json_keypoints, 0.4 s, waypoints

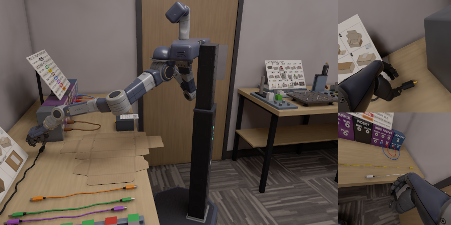R 379 -331 172, 2 21 -98, 100 -9 0, 28, tips 15 25 124, 24 68 125, 6 69 125, -10 40 66, -21 39 60. L 638 521 59, 23 -14 -96, -84 -53 -12, 28, tips 15 -25 124, 24 -68 125, 6 -69 125, -10 -40 66, -21 -39 60. Base. Camera -341 1410 667, 29 -89 -35, -95 -31 2
{"right": {"points": [376.9, -355.7, 289.7, 355.0, -328.9, 172.2, 403.3, -333.2, 172.3], "thumb": [14.6, 25.4, 124.3], "index": [23.9, 68.4, 125.2], "middle": [6.2, 69.2, 125.0], "ring": [-9.9, 40.4, 65.8], "little": [-21.1, 39.0, 59.6]}, "left": {"points": [610.3, 538.5, 174.8, 617.6, 508.7, 56.3, 657.9, 534.2, 62.2], "thumb": [15.0, -25.4, 124.3], "index": [23.9, -68.3, 125.1], "middle": [5.9, -68.7, 125.3], "ring": [-9.8, -39.9, 66.1], "little": [-21.0, -39.3, 59.8]}, "base": [0.0, 0.0, 0.000]}

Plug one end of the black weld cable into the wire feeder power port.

{"right": {"points": [376.9, -355.9, 289.6, 355.1, -329.0, 172.2, 403.5, -333.4, 172.2], "thumb": [14.8, 25.8, 124.3], "index": [23.9, 68.1, 125.2], "middle": [6.1, 68.4, 125.0], "ring": [-9.9, 40.7, 65.4], "little": [-20.8, 39.0, 59.6]}, "left": {"points": [618.0, 520.2, 148.6, 625.2, 490.3, 30.1, 665.7, 515.9, 36.0], "thumb": [15.1, -25.2, 124.4], "index": [23.9, -67.4, 125.0], "middle": [5.8, -67.8, 125.3], "ring": [-9.9, -39.8, 66.1], "little": [-21.1, -39.3, 59.2]}}
